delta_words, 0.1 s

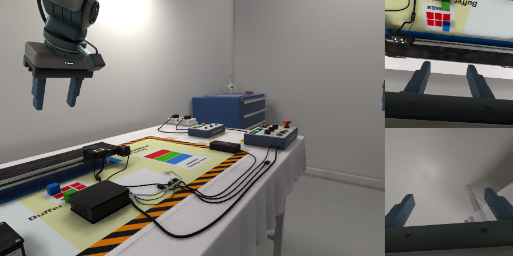R 691 100 731, 0 100 0, -99 0 -16, 110. L -298 33 481, -46 83 32, -57 0 -82, 56. Camera 289, -1 20 98, 100 3 0

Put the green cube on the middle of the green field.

R down 2 tipaway 0 L down 2 near 1 tipaway 0
